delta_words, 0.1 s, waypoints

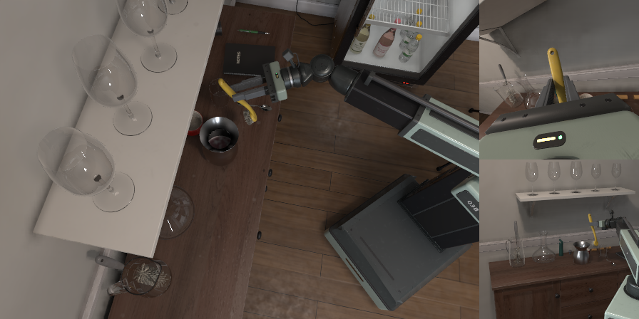R 2 902 557, -96 24 -18, -16 10 98, 24. Camera 1222, 1 93 36, 100 -1 0

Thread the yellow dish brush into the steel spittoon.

R left 51 up 25 near 36 ccw 1 tipleft 5 close 24
